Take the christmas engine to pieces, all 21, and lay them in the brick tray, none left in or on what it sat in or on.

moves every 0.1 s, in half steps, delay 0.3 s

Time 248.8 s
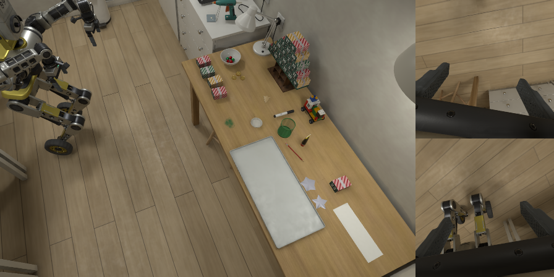C561 R312801503500600500499500400110e258749455 L342802588500600500501500600110e307779643

hold
R500500498
R500496492500504498500
R501492480502508496500
R501488466504512496500
R500486454506516494500e465516475
R498484444508522492500e455520472
R494484436510524490500e451530464
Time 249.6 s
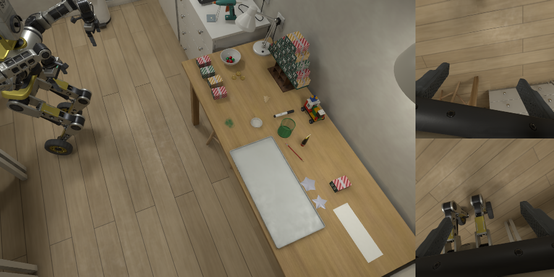C561 R312800500502600501495501400110e255750452 L342802588500600500501500600110e307779643

R489488430512526490500e448540460
R487494428516526491500e450550460
R488500432518526493500e456560460
R488508436520524493500e460570459
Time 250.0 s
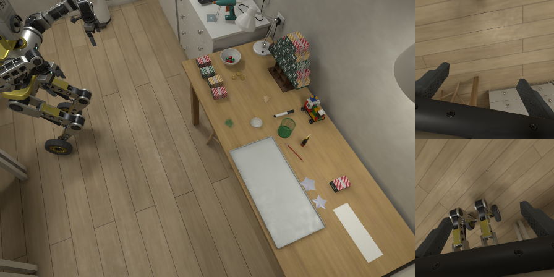C561 R312797489508599506481508402110e247754447 L342802588500600500501500600110e307779643

R488516444520522495500e471574463
R492524454522518497500e483580467
R499530466522512499500e495582470
R503534480520508499500e507582476
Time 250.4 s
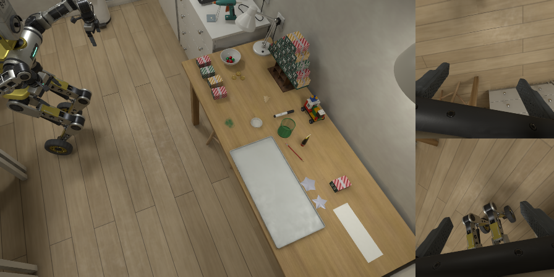C561 R309796474516597517464522410110e237768438 L342802588500600500501500600110e307779643

R510534494518504501500e521572483
R514532503516500503500e530568487
R516528511514498501500e536558491
R519522519510496502500e540552497
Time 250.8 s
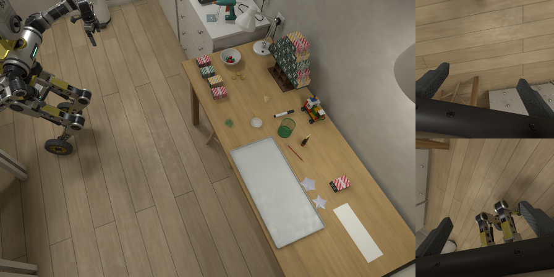C561 R308803466521593532456538419110e236786431 L342802588500600500501500600110e307779643

R519518523508494502500e542544500
R519514525506492502500e540532503 Le500500500
R517510523504492502500e536526503
R515506519502494500500e528516503
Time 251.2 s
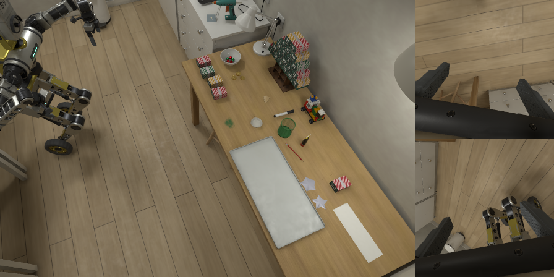C561 R312809469519589542456546423110e244799430 L342802588500600500501500600110e307779643

R511506516500496500500e522510503
R504502510500498500500
R502500504
hold
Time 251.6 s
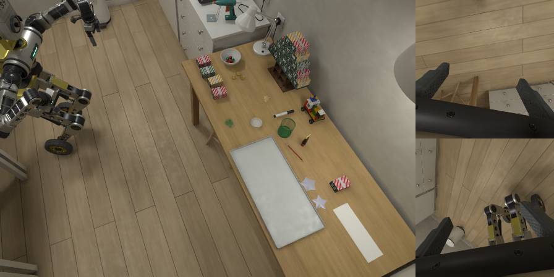C561 R316811474515588546460548422110e251805430 L342802588500600500501500600110e307779643

hold
hold
B503500497
B508500492
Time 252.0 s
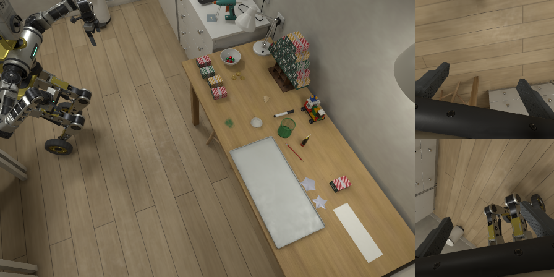C561 R316811475515588546460548422110e253806431 L342802588500600500501500600110e307779643

B515500484
B522500477
B529499470
R500502498 B535499464
L502500498 B541498458
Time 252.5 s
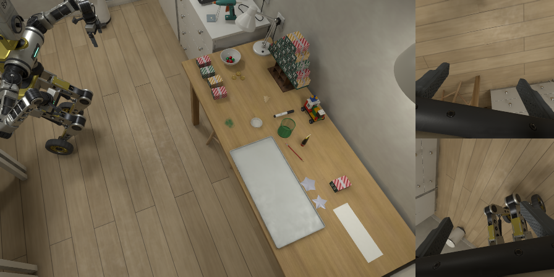C561 R318811472517588545458548423110e253806429 L347802584500600500504500600110e316779639

B546498452
R500500500 B551497446
B555497441
L500500498 B560497437
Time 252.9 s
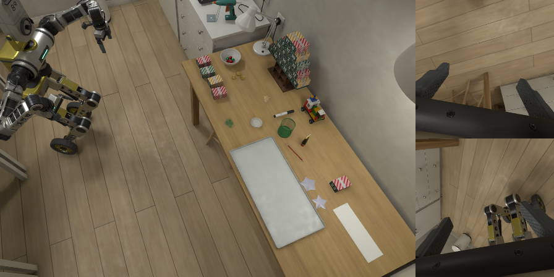C561 R322811463521588543450548428110e254805427 L362802572500600500514500599110e335779630

B564496434
B567496431
R499502498 B568495428
B570495426
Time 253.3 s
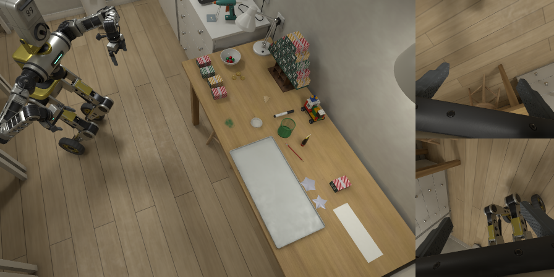C561 R328811443529588538437548439110e254805421 L389802541500600500534500594110e379779600

L499500498 B572495425
B572495424
B572495424
B571495425
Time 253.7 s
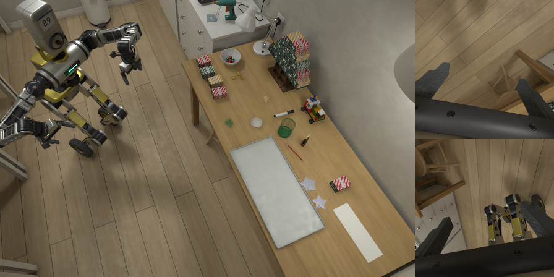C561 R330811423536588532426548452110e253805417 L409802508500600500551500586110e406779573

B569495427
B567496430
B565496433
B561496436
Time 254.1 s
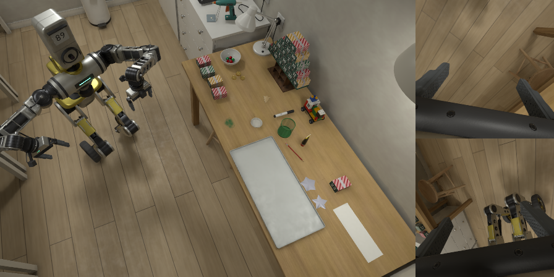C561 R328811400542588523417548470110e251805411 L424802464500600500569500572110e436779527

L500500500 B557497440
B553498444
B548498449
B542498455
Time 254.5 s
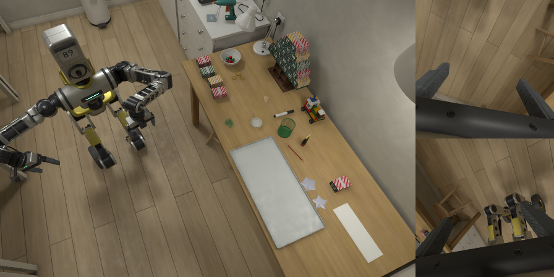C561 R321811379546588514413548488110e248805406 L428802422500600500583500556110e453779482

B537498462
L501500503 B531499468
B524500474
R502498501 B517500481
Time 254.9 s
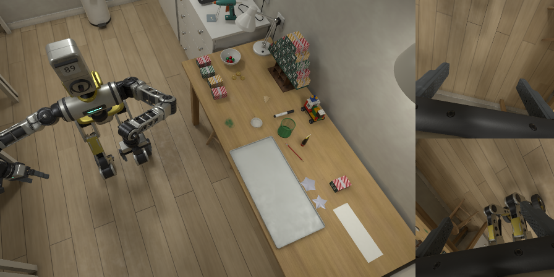C561 R313811365548588506412548502110e245805403 L425802391500600500591500543110e460779446

B511500489
B505500496
B504500503
B508500510
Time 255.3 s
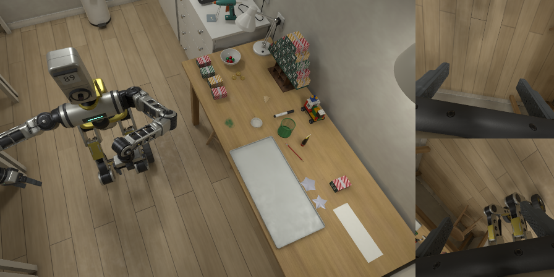C561 R308811359548588502413548509110e244806402 L422802375500600500594500535110e461779427

B514500517
L503502499 B521501525
R503502499500498500500 L502500501 B527501532
B532501538
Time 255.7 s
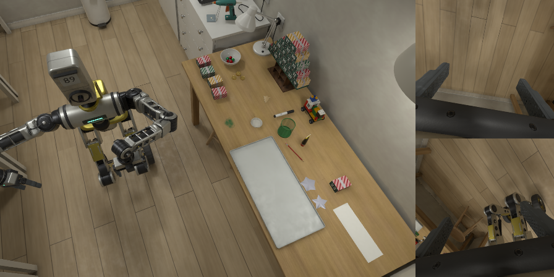C561 R309811356548588503413548508110e245806398 L423802373500600500594500535110e462779425

B537501544
L502500501 B542502551
B547502557
R503500499 B551503561
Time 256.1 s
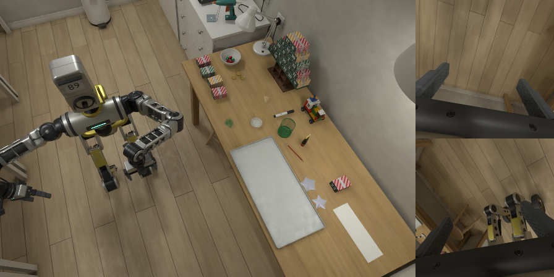C561 R325811342548588508412548500110e256806378 L437802370500600500590500544110e470779425

B555503566
B558504570
B561504574
B564505577
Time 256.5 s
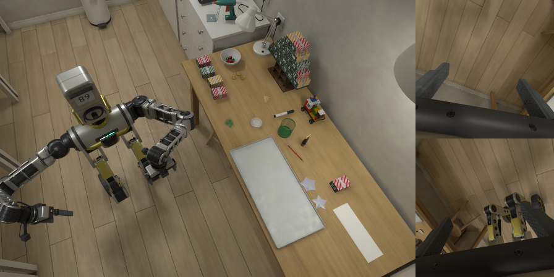C561 R355811320546588515414548485110e282806344 L461802367500600500581500558110e484779427

L501500501 B566505580
B567505582
B568505583
B569506584
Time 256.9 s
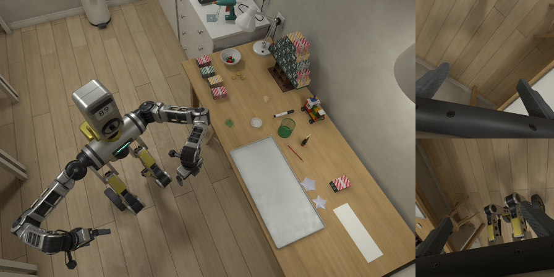C561 R400811300541588525419548466110e323806307 L493802369500600500566500575110e502779433

B569506584
R501498502 B568505583
B567505581
B566505580
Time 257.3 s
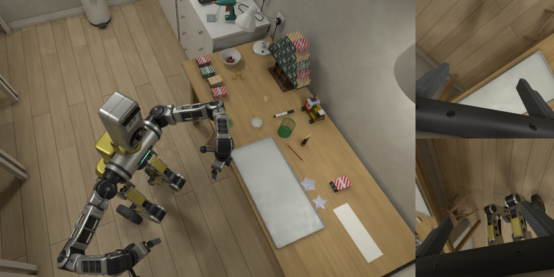C561 R455811290533588535430548447110e379806277 L527802380500600500545500589110e521779444

B564504578
B561504574
B558504570
B554504566
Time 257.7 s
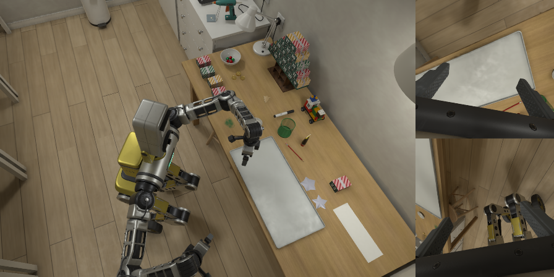C561 R516811295522588543447548430110e454806262 L561802402500600500519500598110e538779464

B550503562
B546502556
B542501550
L500500498 B537501545
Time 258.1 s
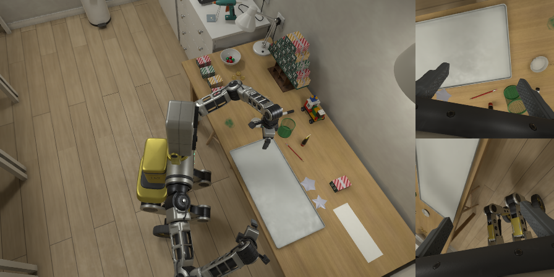C561 R556811308514588546461548421110e493806263 L580802421500600500500500600110e544779476

B532501539
R498500498 B526501532
B520501524
B514500517
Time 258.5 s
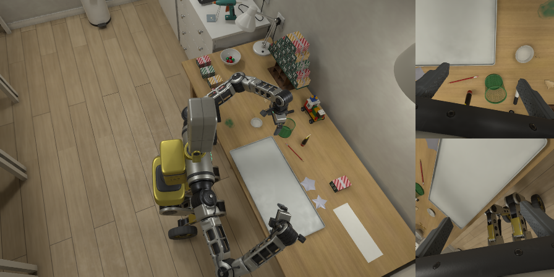C561 R586811324507588548474548416110e532806270 L592802440500600500485500599110e549779488

L498500498 B508500510
R498500498
hold
hold
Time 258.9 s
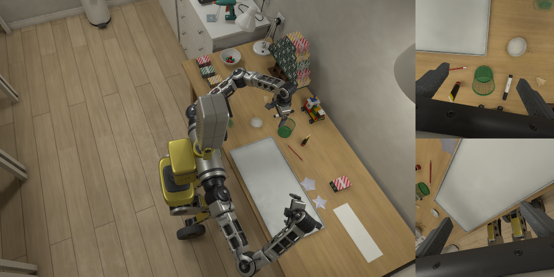C561 R600811334503588548481548414110e550806276 L597802450500600500477500597110e550779494

L502500500
hold
hold
hold
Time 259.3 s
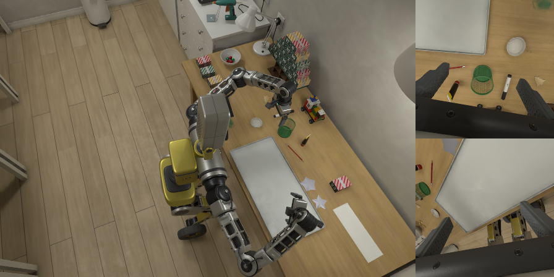C561 R601811334503588548482548414110e551806276 L597802450500600500476500597110e550779495

E497512
E491538
E483572
E476599
E474610
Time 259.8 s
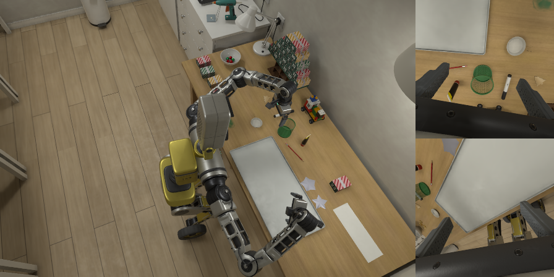C561 R601811335503588548482548414110e551806276 L598802450500600500476500597110e551779495

E476601
E482574
hold
hold
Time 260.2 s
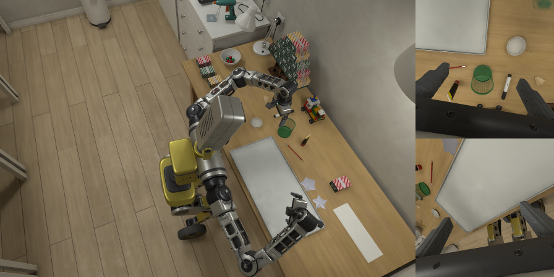C561 R601811335503588548482548414110e551806276 L598802450500600500476500597110e551779495

hold
hold
hold
hold
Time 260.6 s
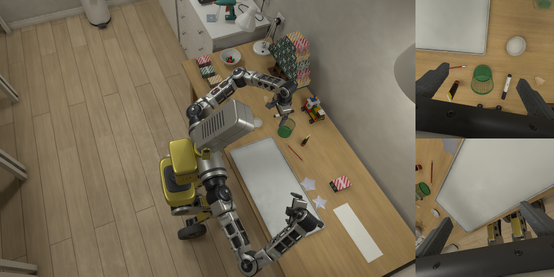C561 R601811335503588548482548414110e551806276 L598802450500600500476500597110e551779495

hold
R499504516496494498460 L532518526505498486460e485490513
R498508530490490497460 L567534554508496474460e472484524
R498510536488488497460e543514523 L582540569510496469460e476498527
R496510536488486497464e535502520 L584542571510496465490e484516527
R496510534488486497500e531498518 L584542571512496465500
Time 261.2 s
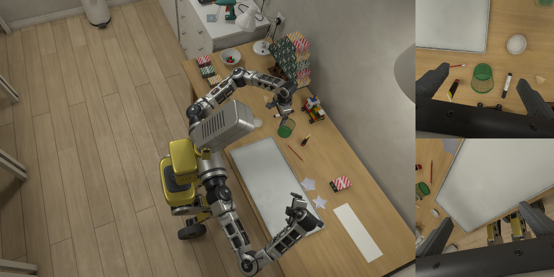C561 R601812336503588547483547413093e552807277 L600804452504600501476500597105e549778496

R498510536488488497500e535496522 L586542572512494465500
R500510534490488497500e533494522 L586540571510494463500
R500512534490486497500e527490520 L584540571510496463500
R498510536490486497500e527488522 L584540569512496463500e501542514
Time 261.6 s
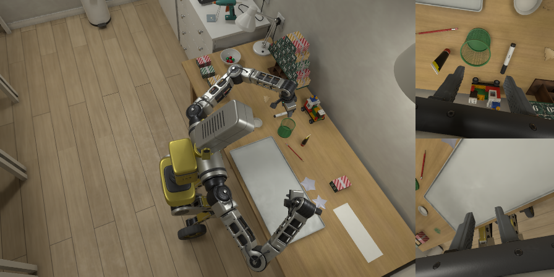C561 R600814343500592539493539408034e561808281 L618813467527596509472499596064e546780501

R498510536488488497500e529488522 L584540565512494465500e506546506
R498512534488488497500e529488524 L584542569512494465500e504546504
R498510534490486497500e527484524 L582536571510496463500e506538502
R498510536490486497500e524482526 L574536565510496467500e508534497
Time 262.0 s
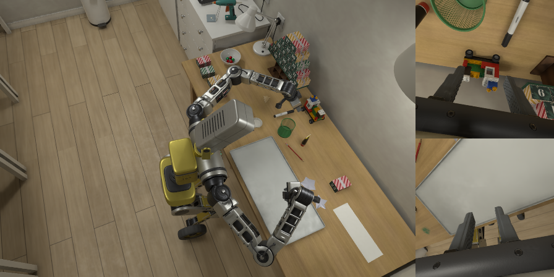C561 R600816351498595532503532405034e567806286 L636821482551584518468499595064e545788504

R498508534490488497500e524482526 L563530550510496473500
R499504520e515488517 L538518526505498482500
R500502506498498500500
hold
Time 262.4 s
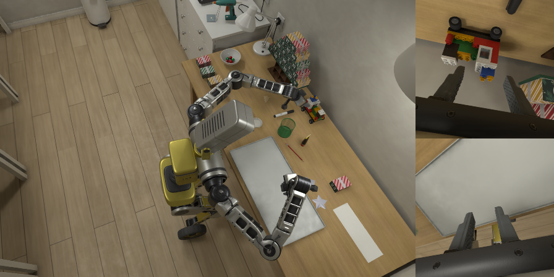C561 R600819359498597523513523404034e573803291 L653830497569568526465500594064e547796504

hold
L524514507
L545526513
L549534513
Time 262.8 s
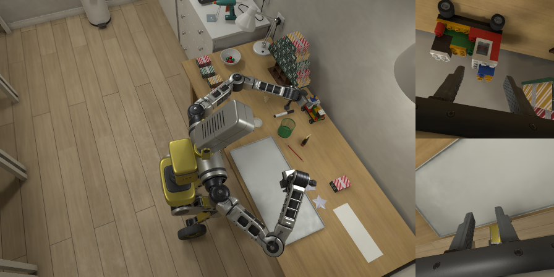C561 R599819361498598520516520403034e576802293 L658832500574562528464500593064e548799503

L543530515
L533524514
L521520509
L510510505
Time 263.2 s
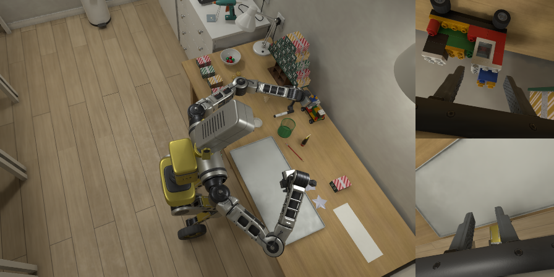C561 R599819361498598520516520403034e575802293 L666837502573562528464500593064e554802497

L504504500
hold
L500502500502500500460
L500500502502500500460
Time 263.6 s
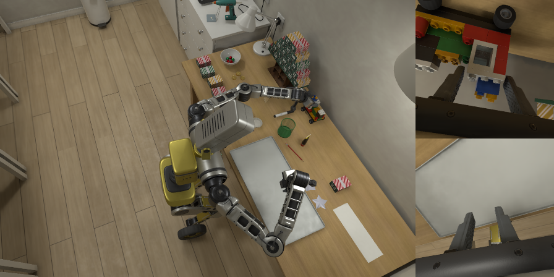C561 R599819361498598520516520403034e575802293 L670841505573562528464500593064e558804490

L500500500500500500460
L500500500500500500490
L500498500500500500490
L500488500500500500490
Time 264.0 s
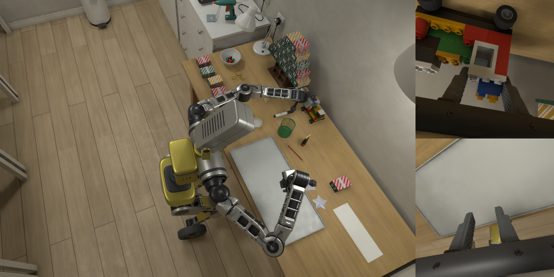C561 R599819361498598520516520403034e575802293 L671841504574561529464500593047e558804490

L500472498
L500456496
L500450498
L502464500
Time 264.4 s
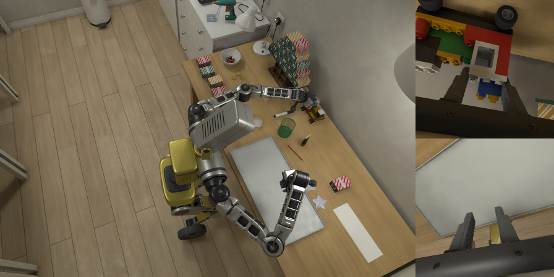C561 R599819361498598520516520403034e575802293 L671840505573562529464499593047e558804490

hold
L500498500
hold
hold
